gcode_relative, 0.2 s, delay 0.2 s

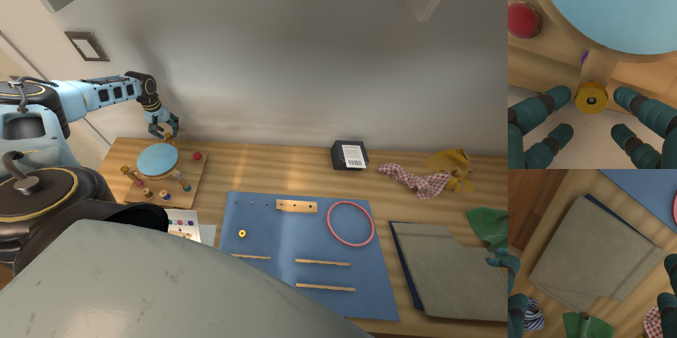R 378 -439 283, 0 0 -100, 50 87 0, 112, tips 19 -66 131, 19 66 131, -19 66 131, -19 -66 131. L 426 602 142, 5 5 -100, -65 76 0, 33, tips 18 24 131, 19 -25 131, -19 -24 131, -19 24 131. Base. Head 29 57. Camera 114 34 715, 47 26 -84, 48 -88 0

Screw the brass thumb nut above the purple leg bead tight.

T2 G91 G1 X-4.3 Y2.1 Z0.5 A0.0 B0.0 C15.4 S32.6
